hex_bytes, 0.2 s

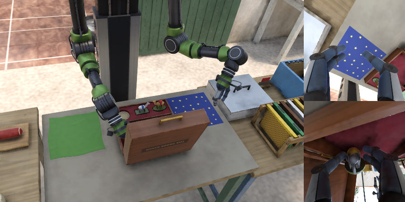R 20 953 689, 66 75 5, -7 0 100, 39, tips 0 -28 145, 12 28 147, -12 28 147. L 404 851 876, 3 100 -8, -66 -5 -75, 40, tips 0 29 145, 12 -28 147, -12 -28 147. Base. Camera 985, 6 71 70, 100 -9 0

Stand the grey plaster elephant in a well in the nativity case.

7F47FE81F800800800AEC8008008008008008008008008007FC8027FC800800800AE5800800800800800800800800800800800800
